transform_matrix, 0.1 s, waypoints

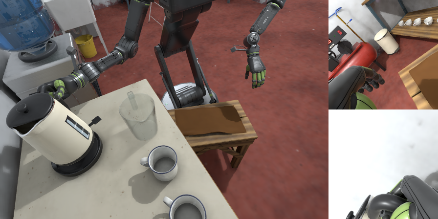R 403 -741 1047, 95 -20 25, -21 -98 -1, 12, tips 15 -1 125, 15 21 93, 5 32 74, -8 30 66, -31 92 108. L 399 169 685, 14 -4 -99, -93 33 -14, 80, tips 15 1 124, 21 -95 125, 4 -94 125, -13 -94 121, -27 -94 107. Camera 898 -523 1375, -62 20 -76, 43 90 -12
right matrix: -0.249 -0.207 0.946 0.403 0.045 -0.978 -0.202 -0.741 0.967 -0.008 0.253 1.047; gripper: 0.012; thumb: 0.015 -0.001 0.125; index: 0.015 0.021 0.093; middle: 0.005 0.032 0.074; ring: -0.008 0.030 0.066; little: -0.031 0.092 0.108
left matrix: -0.331 -0.934 0.135 0.399 -0.944 0.329 -0.039 0.169 -0.008 -0.140 -0.990 0.685; gripper: 0.080; thumb: 0.015 0.001 0.124; index: 0.021 -0.095 0.125; middle: 0.004 -0.094 0.125; ring: -0.013 -0.094 0.121; little: -0.027 -0.094 0.107

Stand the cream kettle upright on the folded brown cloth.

right matrix: -0.253 -0.202 0.946 0.402 0.044 -0.979 -0.197 -0.740 0.966 -0.008 0.257 1.051; index: 0.015 0.020 0.092; middle: 0.006 0.033 0.071; ring: -0.009 0.032 0.064; little: -0.030 0.092 0.108
left matrix: -0.330 -0.935 0.126 0.399 -0.944 0.329 -0.034 0.169 -0.010 -0.130 -0.991 0.685; gripper: 0.081; index: 0.021 -0.094 0.125; middle: 0.004 -0.095 0.125; ring: -0.013 -0.095 0.121; little: -0.028 -0.096 0.107
